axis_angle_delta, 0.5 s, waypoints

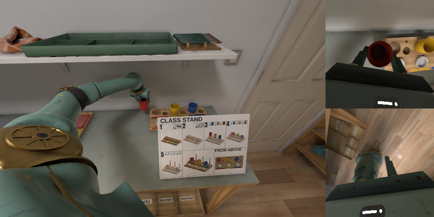R 361 -271 142, 5 0 -100, 0 -100 0, 30. L 529 594 156, 37 21 -90, 50 -86 0, 62. Base. Head 41 39. Camera 116 57 629, 58 51 -63, 66 -75 0

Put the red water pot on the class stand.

right position: 0.0 0.1 0.1
left position: 0.0 0.0 0.0; gripper: 5.6
base: 3.5 -3.1 0.0
